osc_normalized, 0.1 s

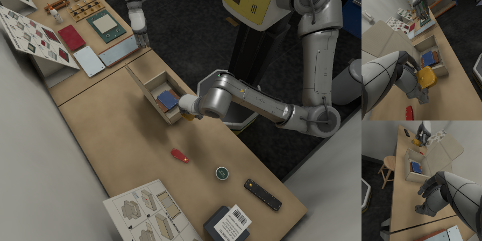R 472 -269 943, 0 0 -100, 53 85 0, 31, tips 15 27 134, 25 74 136, 7 74 135, -11 74 131. L 548 164 923, 0 -1 -100, -28 96 -1, 34, tips 14 -16 127, 16 -84 128, 7 -48 68, -11 -47 60. Base. Camera 775 445 1654, -21 -34 -91, -78 62 -5

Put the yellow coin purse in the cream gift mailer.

[0.000, 0.000, 0.000, 0.000, 0.000, 0.000, 0.41, 0.000, 0.000, 0.000, 0.000, 0.000, 0.000, 0.000, 0.000, 0.000, 0.000, 0.000, 0.000, 0.008, -0.105, -0.003, 0.000, 0.001, -0.102, 0.63, 0.000, 0.000, 0.000, 0.000, 0.000, 0.000, 0.000, 0.000, 0.000, 0.000, 0.000, 0.000, 0.000, 0.000, 0.000]
